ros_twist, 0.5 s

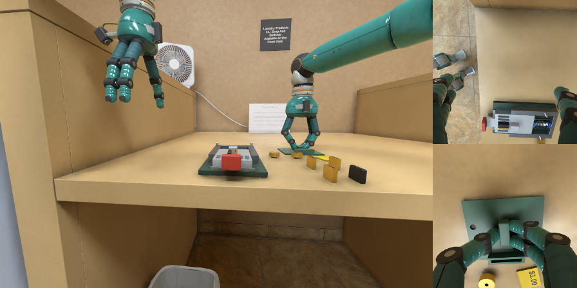R 616 -444 881, 0 0 -100, -43 -90 0, 10, tips 0 -14 145, 12 13 146, -12 13 146. L 561 -4 1001, 0 0 -100, 90 -43 0, 126, tips 0 75 145, 12 -74 147, -12 -74 147. Head -18 8. Camera 182 -29 961, 94 -31 -14, -31 -95 0

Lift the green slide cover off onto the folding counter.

right_twist: {linear: {x: 0.000, y: 0.000, z: 0.000}, angular: {x: 0.00, y: 0.00, z: 0.00}}
right_gripper: {position: 0.020}
right_thumb: {thumb_x: 0.000, thumb_y: -0.015, thumb_z: 0.002}
right_index: {index_x: 0.000, index_y: 0.015, index_z: 0.002}
right_middle: {middle_x: 0.000, middle_y: 0.014, middle_z: 0.002}
left_twist: {linear: {x: 0.000, y: 0.000, z: 0.000}, angular: {x: 0.00, y: 0.00, z: 0.00}}
left_gripper: {position: 0.126}
left_thumb: {thumb_x: 0.000, thumb_y: 0.000, thumb_z: 0.000}
left_index: {index_x: 0.000, index_y: 0.000, index_z: 0.000}
left_middle: {middle_x: 0.000, middle_y: 0.000, middle_z: 0.000}
head: {pan: 0.00, tilt: 0.00}
